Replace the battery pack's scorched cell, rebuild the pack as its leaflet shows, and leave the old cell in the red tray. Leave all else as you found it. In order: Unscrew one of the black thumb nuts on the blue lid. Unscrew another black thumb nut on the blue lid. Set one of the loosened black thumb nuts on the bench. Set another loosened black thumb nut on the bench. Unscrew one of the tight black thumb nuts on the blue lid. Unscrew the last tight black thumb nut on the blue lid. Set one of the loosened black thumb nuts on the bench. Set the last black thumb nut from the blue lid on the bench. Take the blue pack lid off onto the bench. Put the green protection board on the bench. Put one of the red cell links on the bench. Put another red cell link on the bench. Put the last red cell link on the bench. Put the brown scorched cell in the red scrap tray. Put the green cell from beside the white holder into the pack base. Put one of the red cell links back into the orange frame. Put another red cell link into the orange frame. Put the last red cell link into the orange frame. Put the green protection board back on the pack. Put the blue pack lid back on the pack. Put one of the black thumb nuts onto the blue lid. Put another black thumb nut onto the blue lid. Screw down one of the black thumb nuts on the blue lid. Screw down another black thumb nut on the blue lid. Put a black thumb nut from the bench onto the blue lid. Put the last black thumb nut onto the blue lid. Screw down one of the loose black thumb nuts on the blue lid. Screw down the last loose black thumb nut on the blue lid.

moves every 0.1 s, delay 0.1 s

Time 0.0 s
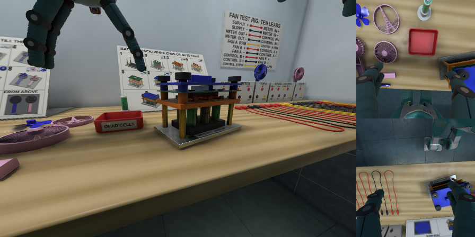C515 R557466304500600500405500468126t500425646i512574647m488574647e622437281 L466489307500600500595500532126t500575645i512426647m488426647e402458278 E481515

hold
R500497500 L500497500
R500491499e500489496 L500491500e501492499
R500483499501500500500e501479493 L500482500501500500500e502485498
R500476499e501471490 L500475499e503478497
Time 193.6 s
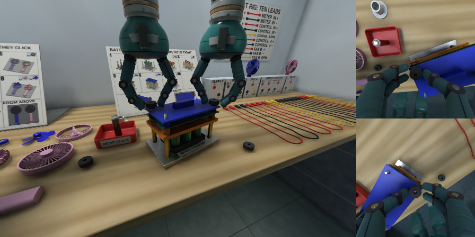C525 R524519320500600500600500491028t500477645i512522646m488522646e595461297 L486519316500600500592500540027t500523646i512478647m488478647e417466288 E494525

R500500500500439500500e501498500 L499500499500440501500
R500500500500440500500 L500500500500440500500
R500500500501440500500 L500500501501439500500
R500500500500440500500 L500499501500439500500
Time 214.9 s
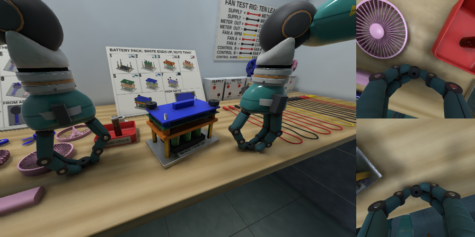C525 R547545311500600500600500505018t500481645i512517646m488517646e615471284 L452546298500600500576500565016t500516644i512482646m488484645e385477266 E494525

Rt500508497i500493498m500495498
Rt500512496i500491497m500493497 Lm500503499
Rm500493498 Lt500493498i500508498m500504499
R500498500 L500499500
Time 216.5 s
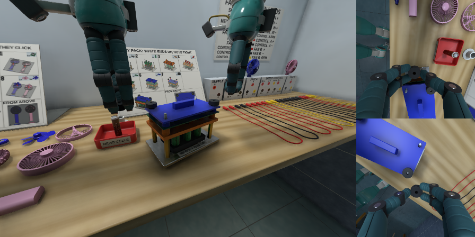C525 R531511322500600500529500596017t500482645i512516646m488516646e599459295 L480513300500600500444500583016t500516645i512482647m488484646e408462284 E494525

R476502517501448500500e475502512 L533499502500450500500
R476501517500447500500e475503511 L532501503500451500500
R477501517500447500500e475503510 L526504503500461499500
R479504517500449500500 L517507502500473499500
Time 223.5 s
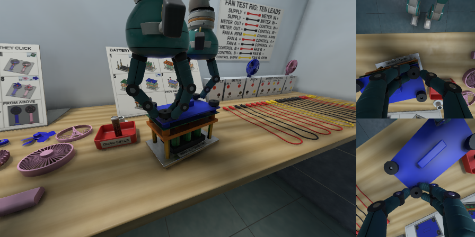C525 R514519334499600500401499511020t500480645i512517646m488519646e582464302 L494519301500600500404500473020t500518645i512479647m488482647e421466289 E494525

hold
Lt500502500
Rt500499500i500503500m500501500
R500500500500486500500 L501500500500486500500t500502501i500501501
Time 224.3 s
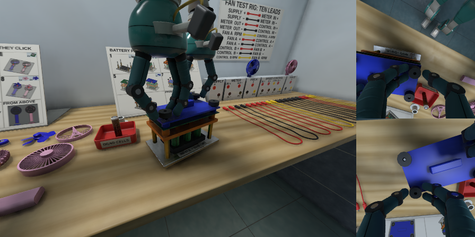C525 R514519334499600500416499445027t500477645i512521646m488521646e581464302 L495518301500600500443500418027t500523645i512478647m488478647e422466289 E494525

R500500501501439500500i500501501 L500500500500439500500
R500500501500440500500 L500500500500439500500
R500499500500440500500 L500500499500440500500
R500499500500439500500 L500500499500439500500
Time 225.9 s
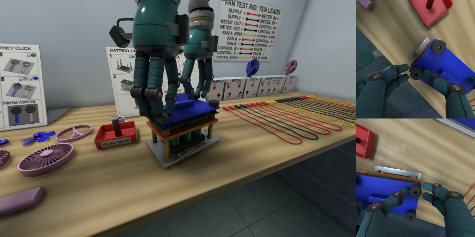C525 R514519334500600500551500586028t500477646i512522647m488522646e581465302 L495519301500600500514500599028t500523645i512478647m488478647e421466289 E494525

R500500500500439500500 L500500500500440501500
R501500500500439500500 L500500500500439500500e501496501
R501500500500440500500 L499499500500439500500
R500500500500439500500t500506500i500494500m500496501 L499500500500439500500t500495500i500506500m500506500
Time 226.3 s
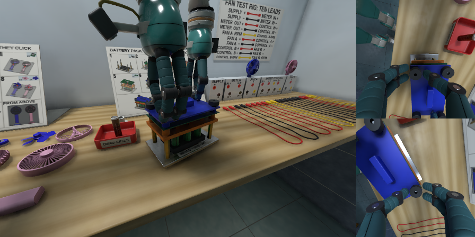C525 R514518334499600500465500594028t500477646i512522647m488522646e582465302 L495518301500600500432500573028t500523645i512478647m488478647e421465290 E494525

R499499500501439500500 L500500500500439500500
R500500500500453500500t500506499i500494499m500495500 L501500500500453500500t500495500i500506500m500506500
R500500501500476500500t500502499i500498499 L500500500500476500500t500495500i500504500m500501500
R500500501500507500500t500505498i500497499m500497499e500496500 L500500501500507500500t500497499i500502499m500504499
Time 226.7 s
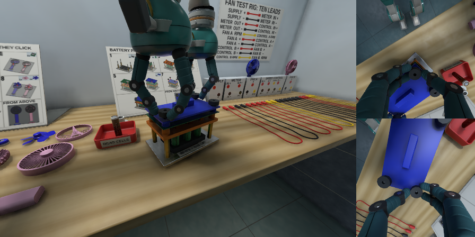C525 R514518334499600500415500553019t500481646i512518647m488517647e582465302 L495518301500600500401500517019t500519646i512484647m488482648e421465290 E494525

R500500500500537500500t500509497i500493498m500494498 L499500501500537500500t500493497i500505498m500508497
R500500500500554500500t500511496i500492497m500493497 L500500500500554500500t500492497i500506497m500509497
R500500500500559500500t500511496i500492497m500493497 L500500500500559500500t500492497i500507497
R500499500500547500500t500512495i500492497 L500500500500548500500t500491497m500509497
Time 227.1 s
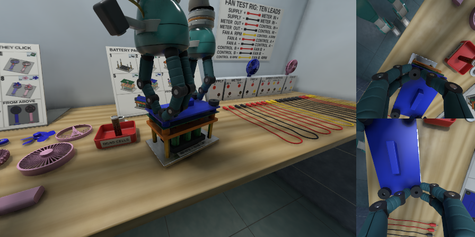C525 R514518334500600500467500594017t500482645i512516646m488516646e582464302 L495518301500600500434500575017t500518645i512485646m488483647e421465289 E494525

R500499500500524500500i500491497 L500500500500524500500t500490496i500507498
Rt500510496i500493497m500495498 Lt500491496i500506498
R500499500500501500500t500509497i500494498m500496499 Lt500493497i500504499m500507497
Rt500508497
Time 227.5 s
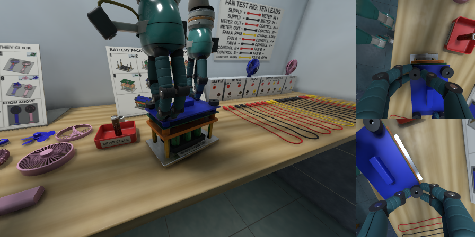C525 R514518334500600500488500599017t500482645i512517646m488516646e582464302 L495518301500600500451500587017t500518645i512485646m488483647e421465289 E494525

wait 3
R500499501
hold
Rt500509497i500493498m500495498
Rt500510497
Rt500511496i500492497m500494498
R500499500500504500500t500512495i500491497 L500500499500505500500
R500499500500525500500 L501500499500526500500
R500499500500548500500 L501500500499547500500
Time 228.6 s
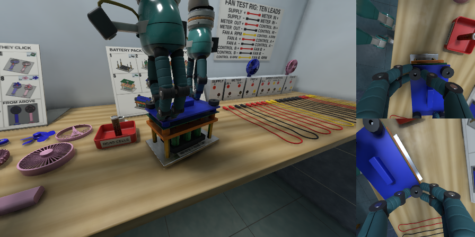C525 R514518334500600500494500600017t500482645i512516646m488516646e582464302 L495518301500600500457500590017t500518645i512486646m488484646e421465289 E494525

R500499501500558500500 L501501500499558500500t500491497
R500500501500560500500 L501501499500560499500t500489496i500505498m500508497
R501500500500561500500 L500501499500561499500t500488495i500506498
R501500500500560500500 L500501499500561500500
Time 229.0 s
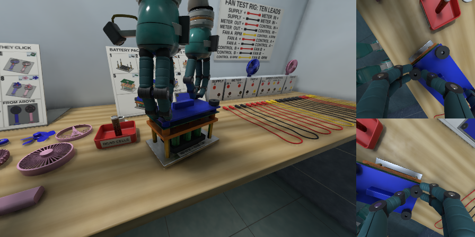C525 R514518334500600500572500570017t500482645i512516646m488516646e582465302 L495518302500600500539500592016t500519645i512486646m488484646e421466289 E494525

R502500500500560500500 L500500498500561500500i500505499
R502499500499561500500 L500500498500561500500
R502499500499561500500e501497500 L500500498500561500500
R501500500500561500500 L499500498500561501500
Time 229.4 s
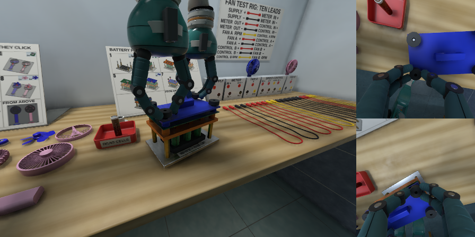C525 R514518334499600500599501488017t500482645i512516646m488515646e582464302 L495518302501600500596499527016t500519645i512487646m488484646e421466289 E494525

R501499499500561499500 L499500498500562501500
R501499499499561500500 L499500498500562500500
R501500499499561500500 L498500498499561500500e499497499
R500500499500560500500 L498500498500560500500
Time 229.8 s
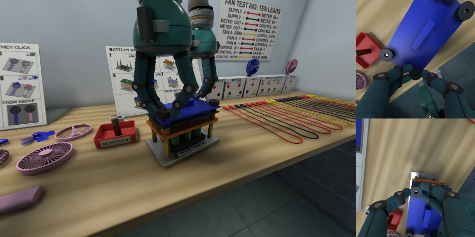C525 R514518334499600500552500415016t500482645i512516646m488515646e582464302 L496518302501600500581500441016t500519645i512486646m488484646e422465289 E494525

R500499499500561500500 L498500499500561500500
R499499499499560500500 L497500499500561501500
R499499499499561500500 L497500500500561501500
R499499499500561500500 L497500500500561500500
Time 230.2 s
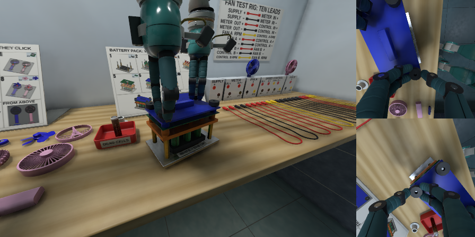C525 R514519335499600500466500406016t500482645i512516646m488515646e581465302 L496519301500600500504500400016t500518645i512486646m488484646e422466289 E494525

R498499499500560500500 L498500501500560500500
R498499499499561500500 L498500501500561500500
R498499500499561500500 L498500501500561500500
R498499500500557500500t500509497i500494498m500495498 L499500502500557500500t500491497i500504498m500506498
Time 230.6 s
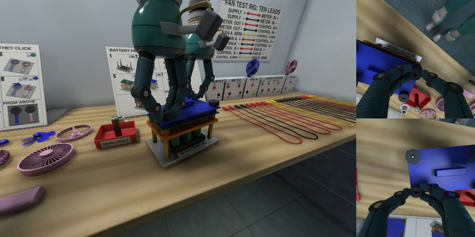C525 R514519334500600500405500469016t500482645i512516646m488515646e581465302 L495519301500600499424500435016t500518645i512486646m488484646e421466289 E494525

R498499500500536500500t500503499i500498499m500498499 L499500502501536500500t500497499i500501499m500502499
Rt500499500i500501500m500501500 L499500502501514500500t500501500i500499500m500499500
Rt500498500i500502500m500503500 Lt500502500i500498500m500498500
Rt500498499i500504500m500504500 Lt500503500i500497500m500497500
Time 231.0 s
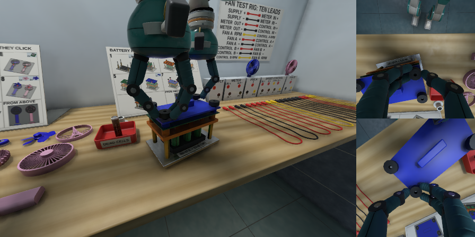C525 R514519334500600500401500511019t500480646i512517646m488516646e581465302 L495519301500600500404500473019t500520645i512485646m488483646e421466289 E494525

Rt500498499i500504500m500504500 Lt500503500i500497500m500497500
L500500501
Rt500499500 Lt500499500
R500500500500496500500 L500500500500496500500t500499500i500496500m500499500
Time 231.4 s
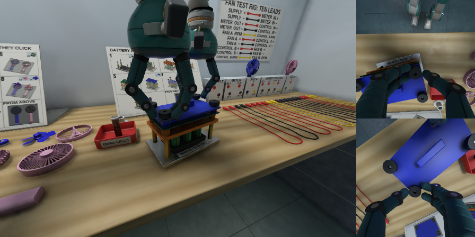C525 R514518334500600500401500511026t500477645i512520646m488520646e581465302 L495519301500600500404500473025t500523645i512482646m488480646e422466289 E494525

R500500500501475500500 L500500500500475500500t500500501m500499500
R500500500501453500500i500501500m500501500 L500500500500453500500t500501500m500499500
R501500500500443500500m500502500 L500499500500442500500t500501500
R501500500500440500500 L500499500500440500500m500499500
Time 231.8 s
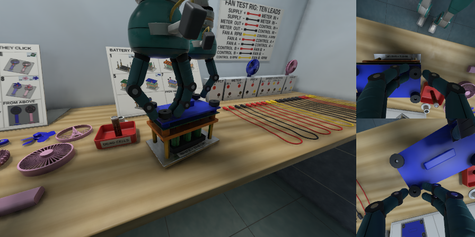C525 R514518334499600500406500465027t500477645i512521646m488520646e581465302 L495519301500600500426500433027t500522645i512478646m488479646e422466289 E494525

R501500500500439500500 L500499500500439500500e500497500
R500500500500439500500 L500500500500439500500
R500500500500439500500 L500500500500439500500
R499500500501439500500 L499501499500439500500
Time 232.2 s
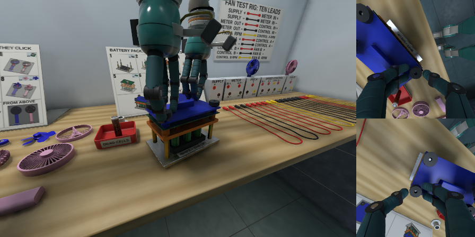C525 R514518334499600500469499405028t500477645i512522646m488522646e581465302 L495519301500600500507500400027t500523645i512478646m488478646e422466289 E494525

R499500500501440500500 L499501499500440500500
R500500501500440500500 L500500500500440500500
R500501501500439500500e500496500 L501500500500439500500
R500501500501439500500 L501500500500439500500
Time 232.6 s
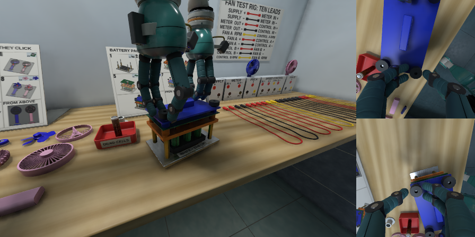C525 R514519335500600499555500416028t500477645i512522646m488522646e581465302 L495519301500600500583500444027t500523645i512478646m488478646e422466289 E494525

R500500500501439500500 L500500500500439500500
R500500500500440500500 L500500500500440500500e500496500
R500500500500440500500 L500499501500440500500
R500499500500439500500 L500499500500439500500
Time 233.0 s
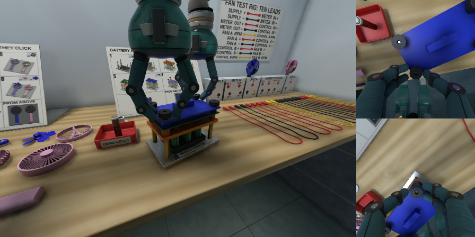C525 R514519335500600500600500491028t500477645i512522646m488522646e581464302 L495519301500600500596500529027t500523645i512478646m488478646e421465289 E494525

R500499500500439500500 L499500500500439500500
R500500499500439500500 L499501500500439500500
R500500500501440500500 L500500500500440500500
R500500500501440500500 L500500500499440500500
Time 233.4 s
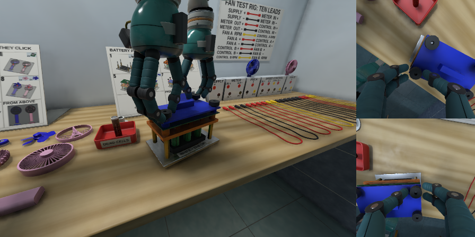C525 R514519334500600500569500572028t500477645i512522646m488522646e581464302 L495519301500600500536500593027t500523645i512478646m488478646e421466289 E494525

R500500500500439500500 L500500500499439500500
R500500500500439500500 L500500499500438500500
R500500499500439500500 L500500500500439501500
R500500499500439500500t500504500i500496500m500497500 L501500500500440500500t500496500i500504500m500504500
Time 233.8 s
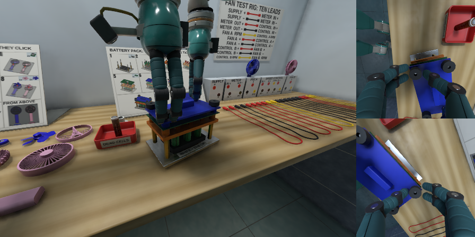C525 R514519335500600500486500599028t500477645i512522646m488522646e581465302 L495519301500600500449500586027t500523645i512478646m488478646e421466289 E494525

R501500500500440500500i500495500m500496500 L501500500500440500500i500505500
R501500500500444500500t500504500 L500500500500443500500t500496500m500504500
R500500500500464500500t500499500i500495500m500496500 L500500500500464500500t500501500i500505500m500505500
R500500500500490500500i500496500m500496500 L500500500500491500500i500504500
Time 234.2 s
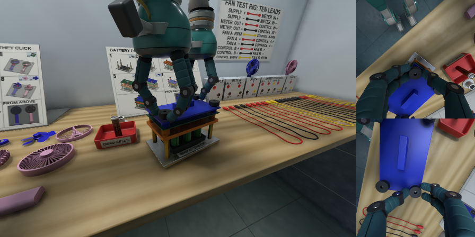C525 R514519334499600500418500557021t500480645i512517646m488518646e582465302 L495519301500600500402500521020t500520645i512483646m488482646e422466289 E494525

R500500500500522500500m500496500 L500500500500523500500t500497499i500501499m500501499
R500500500500547500500t500504499m500499500 L500500500500547500500t500492497i500503498m500503498
R500500500500559500500t500509497i500496498m500497498 L499500500500559500500t500488496i500506497m500506497e499497500
R500500500500561500500t500513496i500493497m500494497 L500500500500561500500t500490497
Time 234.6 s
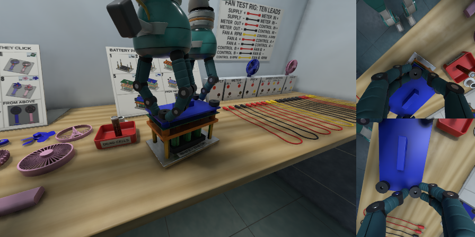C525 R514519334499600500447500585019t500479645i512514647m488516646e582465302 L495519301500600500419500559018t500519645i512485646m488483646e421466289 E494525

R500499501500561500500i500492497m500493497e500496500 L500500500500561500500t500490497i500507498m500507498
R500499501500557500500m500493498 L500500499500557500500m500508498
R501499501500536500500i500492497m500492498 L499500499500535500500
R501499500500514500500t500511496 L500500499500514500500t500489496
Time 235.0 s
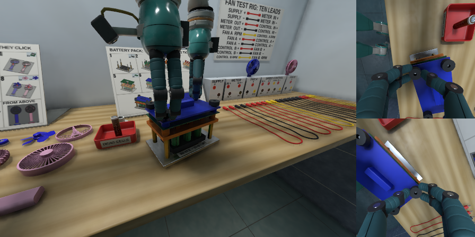C525 R514519334500600500527500596017t500481645i512514646m488515646e582464302 L495519301500600500489500599016t500518645i512486646m488484646e421465289 E494525

hold
hold
R501499500500525500500 L499500499500524500500t500492497i500503499m500505498
R501499500500550500500 L499500499500549500500i500504499m500506498
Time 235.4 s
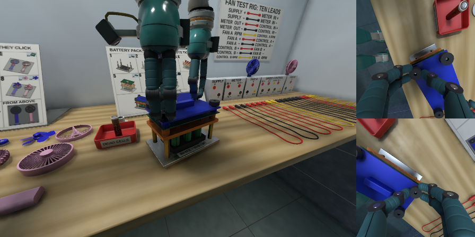C525 R514519334500600500536500593017t500481645i512514646m488515646e582464302 L495519301500600500498500600016t500518645i512486646m488484646e421465289 E494525

R500499500499560500500 L500500499500560501500t500490497i500505499
R500499500499561500500 L500500499500561501500t500489496i500506498m500507497
R500499499500560500500 L499500499500561500500
R500499499500560500500 L499500499500561500500
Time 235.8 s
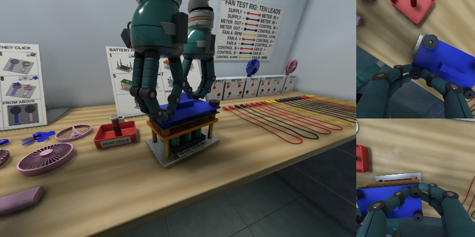C525 R514519334500600500595500532017t500481645i512514646m488515646e581464302 L495519301500600500575500566016t500519645i512486646m488484646e421466289 E494525

R500500499500561500500 L499500500500562500500
R499500499500561500500 L500500500500561500500
R499499499500561500500 L499500499500561500500
R499499499500560500500 L499500499500560500500
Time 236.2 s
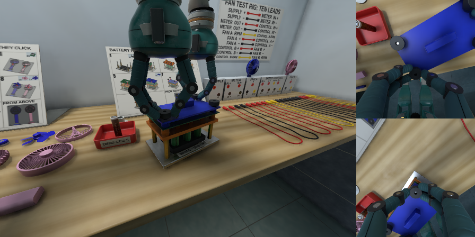C525 R514519335500600500584500446016t500481645i512514646m488515646e581465302 L495519301500600500598500482016t500519645i512486646m488484646e421466289 E494525

R499499499500560500500 L499499500500561500500
R498499499500560500500e500497500 L499499500500560500500
R498499499500561501500 L499499500500561500500
R498499500500561501500 L499500500500561500500
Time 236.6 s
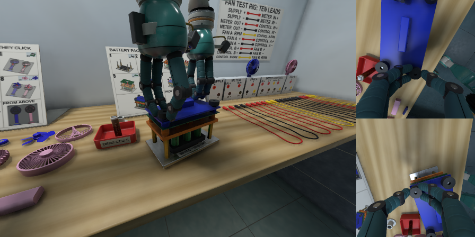C525 R514519334500600500510500401016t500481645i512514646m488515646e582464302 L495519301500600500547500412016t500519645i512486646m488484646e422466290 E494525

R498500500500561500500 L499499501500561500500
R498500500500560500500 L499499501500560500500
R498500501500561501500 L499500500500561500500
R498499501500561501500 L499500500500560499500
